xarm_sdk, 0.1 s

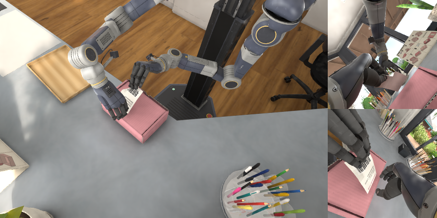R 576 -58 870, 0 -1 -100, -3 100 -1, 35, tips 15 22 125, 21 72 125, 4 72 125, -13 73 122, -28 74 109. L 482 -72 920, 90 17 -41, -45 33 -83, 0, tips 15 -38 124, 21 -47 124, 4 -46 125, -12 -47 122, -27 -49 110. Base. Camera 807 282 1554, -45 -26 -86, -65 75 11
right.set_servo_cartesian([576.2, -57.6, 869.9, -179.4, -0.1, -178.4])
right.set_gripper_position(312)
right.move_thumb(14.8, 21.7, 124.9)
right.move_index(20.9, 71.7, 125.5)
right.move_middle(3.6, 72.2, 125.2)
right.move_ring(-12.6, 72.8, 121.6)
right.move_little(-27.8, 74.3, 108.7)
left.set_servo_cartesian([482.2, -72.3, 920.4, -116.4, 21.7, -89.9])
left.set_gripper_position(0)
left.move_thumb(14.9, -37.7, 123.9)
left.move_index(20.7, -46.9, 124.3)
left.move_middle(4.3, -46.2, 124.8)
left.move_ring(-12.3, -47.0, 122.0)
left.move_little(-27.4, -48.9, 109.5)
base.move(0.0, 0.0, 0.0)

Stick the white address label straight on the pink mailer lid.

right.set_servo_cartesian([576.2, -57.8, 869.9, -179.4, -0.1, -178.4])
right.move_thumb(14.8, 21.6, 124.9)
right.move_index(20.7, 72.2, 125.5)
right.move_middle(3.6, 72.3, 125.1)
right.move_ring(-12.6, 73.4, 121.7)
right.move_little(-27.9, 74.1, 108.7)
left.set_servo_cartesian([485.2, -71.4, 915.2, -116.4, 21.7, -90.2])
left.move_thumb(17.4, -47.2, 120.9)
left.move_index(20.1, -44.6, 123.1)
left.move_middle(4.0, -44.9, 124.1)
left.move_ring(-12.3, -47.7, 122.0)
left.move_little(-27.4, -49.5, 109.5)
base.move(-0.1, 0.1, 0.0)
